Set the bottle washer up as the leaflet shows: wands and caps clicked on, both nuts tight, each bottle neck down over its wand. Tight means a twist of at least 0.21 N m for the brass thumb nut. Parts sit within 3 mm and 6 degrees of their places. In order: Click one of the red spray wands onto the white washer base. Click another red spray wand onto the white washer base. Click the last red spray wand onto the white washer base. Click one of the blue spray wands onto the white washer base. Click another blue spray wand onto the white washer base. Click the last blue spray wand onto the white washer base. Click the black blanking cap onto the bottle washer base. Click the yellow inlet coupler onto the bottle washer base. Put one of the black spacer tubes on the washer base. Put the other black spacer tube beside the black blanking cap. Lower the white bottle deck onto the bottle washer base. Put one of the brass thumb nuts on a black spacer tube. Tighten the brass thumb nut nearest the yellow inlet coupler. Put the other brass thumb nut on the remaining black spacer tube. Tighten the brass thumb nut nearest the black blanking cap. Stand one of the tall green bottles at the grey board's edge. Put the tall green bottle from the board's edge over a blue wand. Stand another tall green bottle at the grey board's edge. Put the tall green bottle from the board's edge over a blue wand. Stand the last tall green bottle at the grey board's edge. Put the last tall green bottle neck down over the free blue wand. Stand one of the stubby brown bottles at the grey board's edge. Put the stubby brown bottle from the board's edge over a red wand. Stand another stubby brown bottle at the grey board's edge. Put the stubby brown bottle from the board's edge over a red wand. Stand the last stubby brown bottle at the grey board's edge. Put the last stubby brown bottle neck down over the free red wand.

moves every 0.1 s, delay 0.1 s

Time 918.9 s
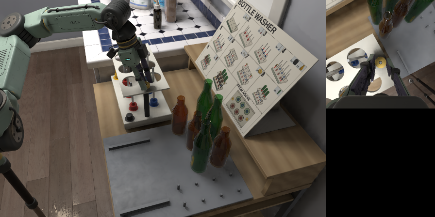C545 R489643430529595494478501402027e386609452

R497503498
hold
R496503499
R497503500
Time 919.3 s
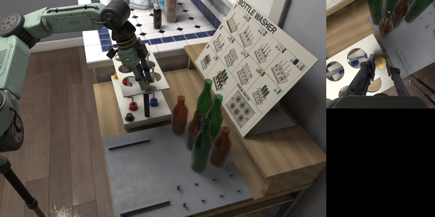C545 R489643430530595494478501403027e386609452

R498503500
R500503501
R501503501500499501500
R502504501
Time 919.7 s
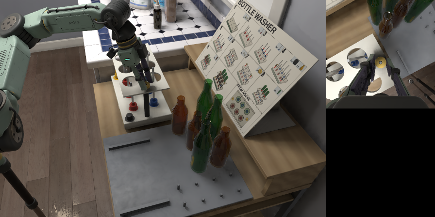C545 R489643430529595494478501402027e386609452

R502504501500499501500
R502503501
R502503501500500500500
R502504501
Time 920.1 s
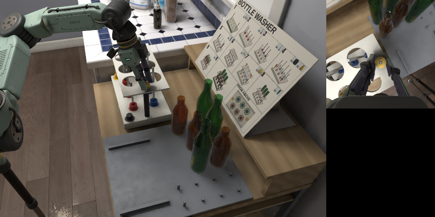C545 R489643430529596494478500402027e387609452

R502504502
R503503502
R504503503500500500500
R505504503
hold
R501501501500500500500
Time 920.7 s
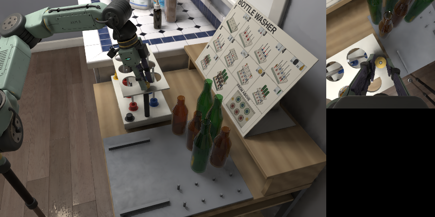C545 R489643430528596493478500402027e387609452

hold
hold
hold
hold
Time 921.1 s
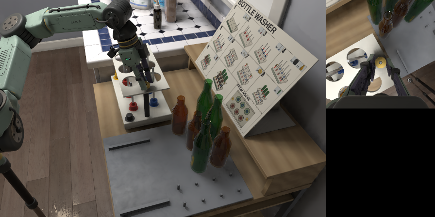C545 R489643430528596493478500402027e387609452

R500500500
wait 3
R500500500500500500515
R500500500500500500512
hold
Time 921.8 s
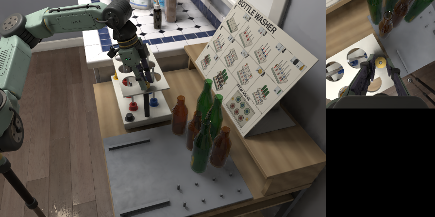C545 R489643430528596493478500402036e387609452

hold
hold
R501501500501500504500
R502501500502499509500
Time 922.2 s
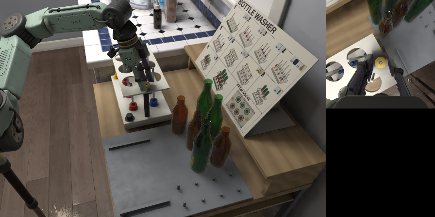C545 R489643430526596494478500402039e388609452

R502501500502484512500
R502502500501463513500e524480492
R501501500500451513500
R501501500498449512500e523484492
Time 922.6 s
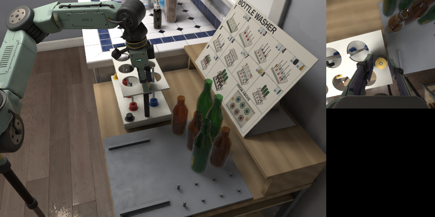C545 R490644430505600502535500406039e399600449

R501500500497449508500e516496497
R500500500498449503500e506500499
R500500501500448500500e501503501
R500500500501448500500
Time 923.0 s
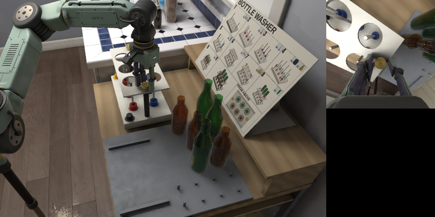C545 R490644430500600500591500458039e403599448

R501501500500447500500e500499500
R500500500500448500500
R500499500500448499500e500502501
R500499500500448499500
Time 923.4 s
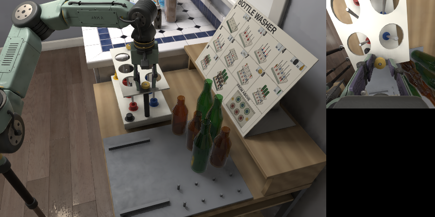C545 R490644430500600500593500536039e403598448

R501501500500448500500
R500501500500449500500e500497498
R500500500500464500500
R500500501500486500500
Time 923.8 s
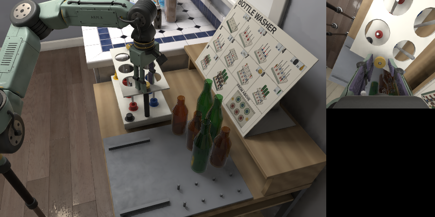C545 R490644430500600500556500583039e403597447

R500500500500497500500
hold
R500500500500501500482
R500500500500516500500
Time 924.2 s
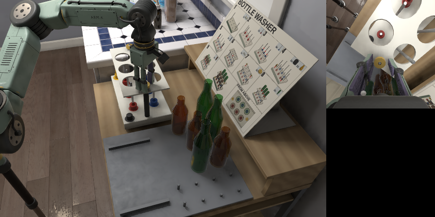C545 R490644430500600500555500584039e403596447

R500500500500538500500
R500500500500550500500
R501500501500553500500e506519507
R501500501500554500500
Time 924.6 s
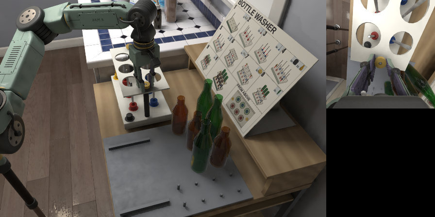C545 R490644430499600500598501520027e405604450

R502500501500553500493e504511503
R502500502500553500504e500500500
R502500502500553499500e501503501
R502500502501552499500e500500500
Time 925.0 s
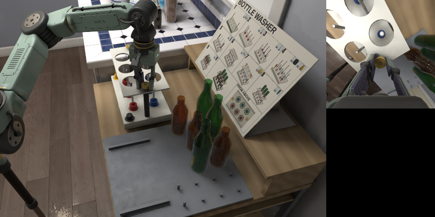C545 R490644429499600500587501451027e406607451

R502500502501553499500e499499500
R502500502500554499500e500500500
R502500502500554499500e499497499
R502500502500553499500e501501500
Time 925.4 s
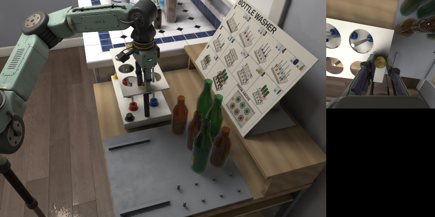C545 R490644429499600500524500403027e406607451

R502500502500553499500e499499500
R503500501500553499500e500500500
R503500501500552499500e500500500
R503500501500554499500e500500500
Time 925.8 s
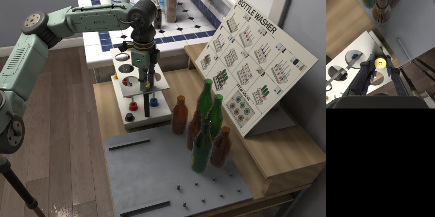C545 R490644429499600501447500415027e406607451

R502499501500554499500e500500500
R503499501499554499500e499497499
R503500501499552499500e502501500
R503500500500554499500e501500500
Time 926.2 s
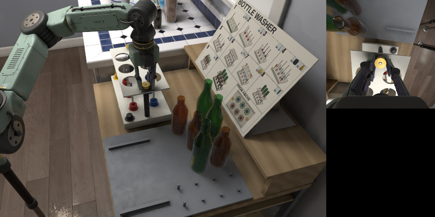C545 R490645430500600500400500490027e406607451

R503499500500554500500e501501500
R502499500500554500500e500498499
R502499500500554499500e500497499
R502500500500552500500e502506502
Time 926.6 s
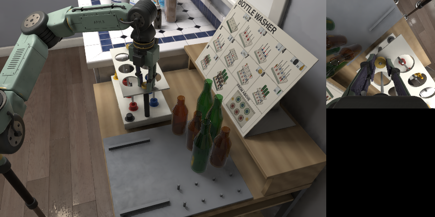C545 R490645430500600500419500558027e406607451

R501500500500553500500e501500500
R501500500499554500500e500500500
R501500500500552500500e503508502
R501500500500538500500
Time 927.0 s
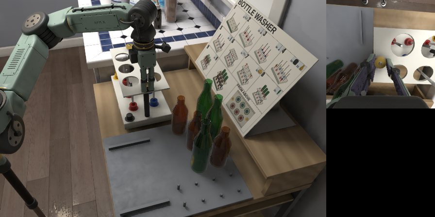C545 R490645430500600500486500599027e406609451

R501499500500516500500
hold
hold
R500499500500500499515
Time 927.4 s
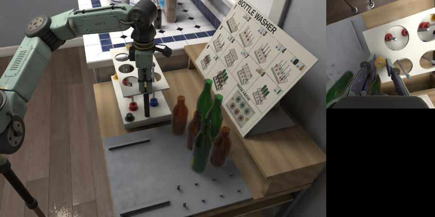C545 R490645430499600500500500600027e407610452

R500499500500500499510
R500499500500499500500
hold
R500501500500493500500
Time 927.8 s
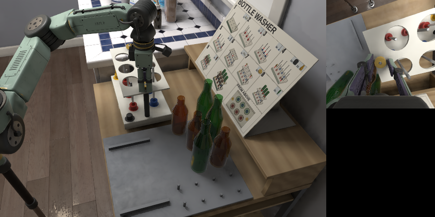C545 R490644430500600500500500600037e407610452

R500500500500473500500e497491498
R500500501500455500500e495484496
R500500501500449500500
R500500501500448500500e494484495
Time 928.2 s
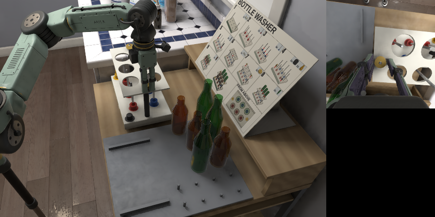C545 R490644430500600500445500583037e405605450

R500500500500448500500e494481493
R500499500500447500500e494481493
R501499500500447499500e497494498
R501500500500448499500
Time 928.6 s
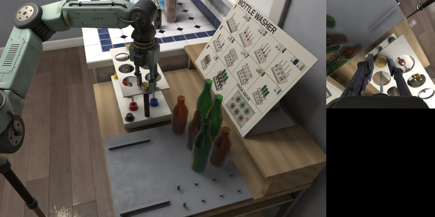C545 R491644430501600500400501508037e403599448

R500501500500447500500e499498499
R500499500500448500500e500498499
R500500500500448500500e500501500
R500500500500447500500e500502501
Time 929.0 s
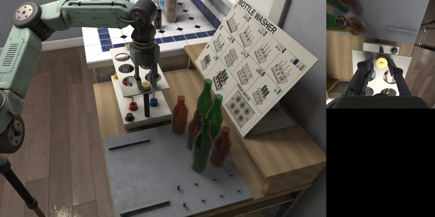C545 R491644430500600501418500442037e403598448

R500500500500447500500e500501501
R500500500500448500500e500500500
R500501499500447500500e500501500
R500500499500447500500e499502501
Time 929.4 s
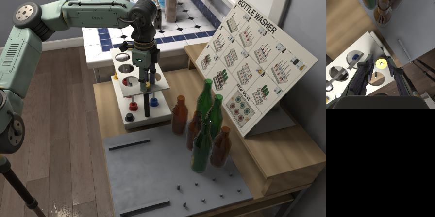C545 R491645430500600501496501400037e403599448

R500500500500448500500
R500500500500448500500e500499500
R500500500500448500500
R500500500500448500500e500502501
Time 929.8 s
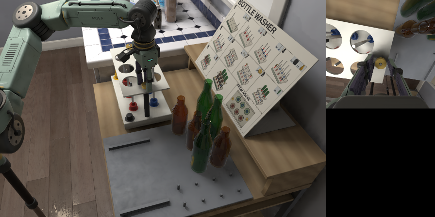C545 R491645430499600501569501427037e403598447

R500500500500447500500
R500500500500447499500e500503501
R499499500500447499500
R499500500500448500500e500503501
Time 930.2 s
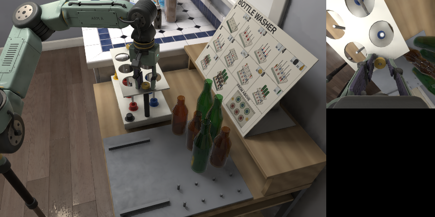C545 R490644430500600500600500490037e403598448

R500500500500448500500
R501500500500448500500e501502501
R500499500500446500500
R500500500500453500500
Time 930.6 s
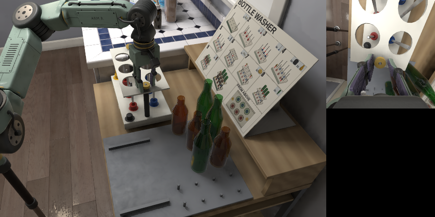C545 R490644430500600500576500565037e403598448

R500501500500474500500
hold
hold
R500500500500500500500
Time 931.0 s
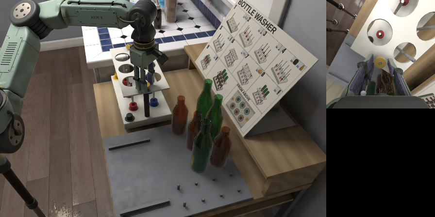C545 R490645430500600500559500581037e403596447

hold
hold
R500500500500523500484
R500500500500545500500e504517507
R501501500500551500500
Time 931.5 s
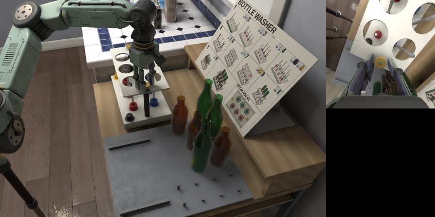C545 R490644430500600500582500557037e403600448

R500501500500553500500e506517506
R500500500500552500500
R500499500500552500500e506514504
R500500501500552500500e501501500
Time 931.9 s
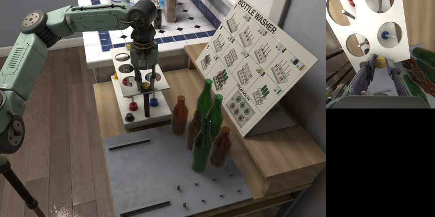C545 R490645430500600500598500479028e406607451

R500500501500552500500e500500500
R501500501501552500500e500499500
R501499502500553500493e500498499
R501499502500553500504e502504501
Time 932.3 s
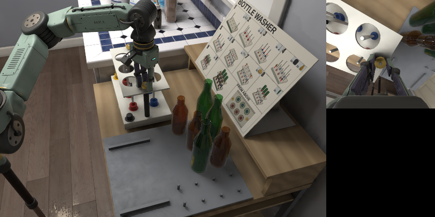C545 R490645430499600500552500415027e406607451

R502499502500552499500e500499500
R502499502500552499500e499499500
R502499502500552499500e499498499
R501499502500552499500e499497499
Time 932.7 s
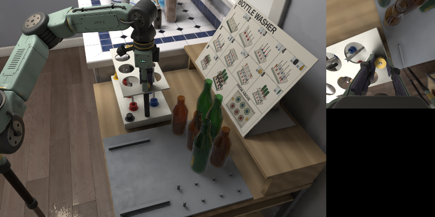C545 R490645429499600500476500403027e406607451

R501499501500553499500e500500500
R501499501500552499500e499499500
R502499501500552499500e501501500
R502499501500553500500e499497499
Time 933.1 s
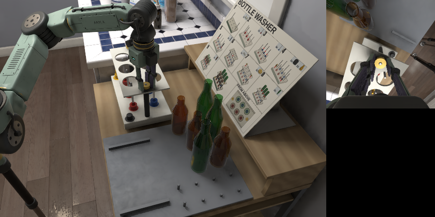C545 R490645430500600500413500450027e406607451

R501499501500554500500e500499500
R501499501500552499500e499498500
R501498501500553500500e499497499
R501498501500552500500e502505501
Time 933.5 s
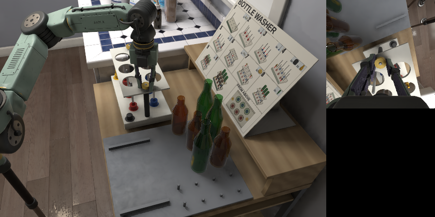C545 R490645430500600500404500529027e406607451

R501498501500553500500e500500500
R501498501500552500500e499499500
R501498501500552499500e499497499
R501498501500553500500e499497499
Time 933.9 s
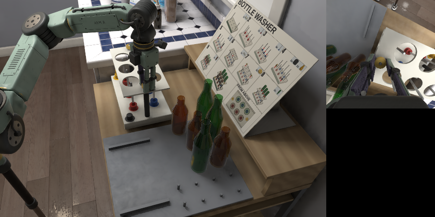C545 R490645430500600500454500589027e406607451

R500498501500550500500e501503501
R500498501500530500500
hold
hold
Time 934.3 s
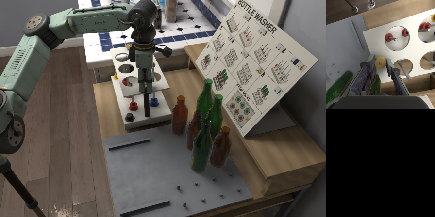C545 R490645430499600500500500600027e406609451

hold
R500498501500500499514
R500498501500500499510
hold
hold
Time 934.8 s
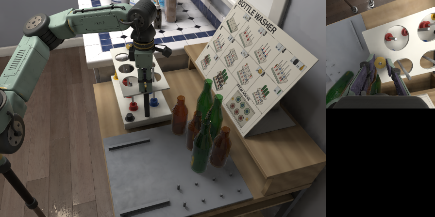C545 R490645430500600500501500600034e406609451

R500500499
hold
R500500500500487500500
R500500500500466500500e497487496
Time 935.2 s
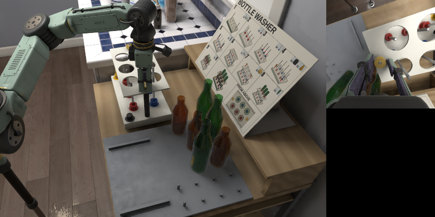C545 R490645430500600500498500600037e406609451

R500500500500452500500
R500499500500447500500e495482494
R500499500500447500500
R500499500500448500500e495481493
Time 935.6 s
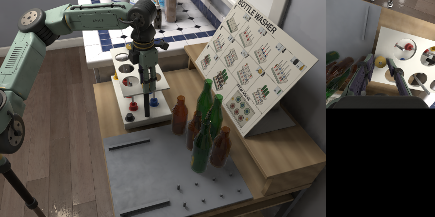C545 R490644430500600500433500574037e404601449

R500500500500448500500e497491497
R500500500500447500500
R500501500500447500500e500503501
R499501500500447500500
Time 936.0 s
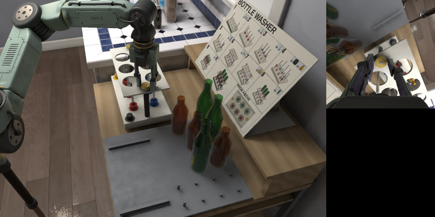C545 R490644430500600500400500503037e403598448

R499501499500447500500e500503501
R500500500500448500500
R500500500500447500500e500503501
R500499500500446500500
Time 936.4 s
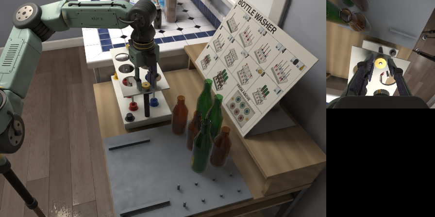C545 R490645430500600500429500429037e403599448

R500499500500448500500e499497499
R500499501500447500500e499499500
R500500500500447500500e499501501
R500500500500448500500e499502501
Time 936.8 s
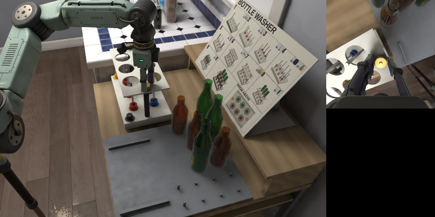C545 R490644430500600500502500400037e403598448

R500500500500447500500e499502501
R500500500500446500500e500501500
R500500500500447500500e500500500
R500500500500448500500e500500500
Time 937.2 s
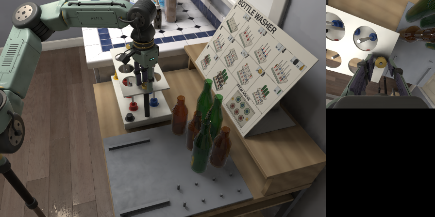C545 R490644430500600500574500432037e403599448

R500500500500447500500e500500500
R500500500500447500500e501500500
R500499500500448500500
R501500500500447500500e500500500
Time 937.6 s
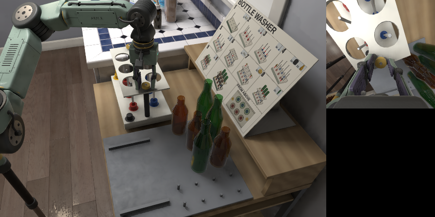C545 R490644430500600500599500516037e403597447

R500500500500447500500
R500501500500448500500
R500500500500460500500
R500500500500481500500
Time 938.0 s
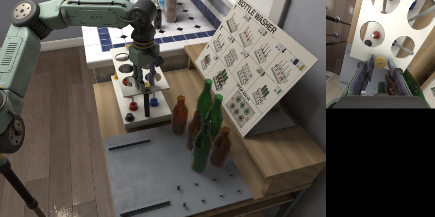C545 R490644430499600500566500575037e402595446

hold
hold
hold
R500500500500523500484
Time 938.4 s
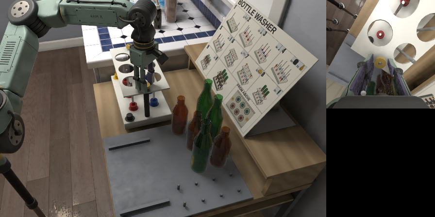C545 R490644430500600500558501581037e402594446

R500500500500545500500e503515507
R500501500500553500500
R500500500500552500500
R501500500500552500500e506517506
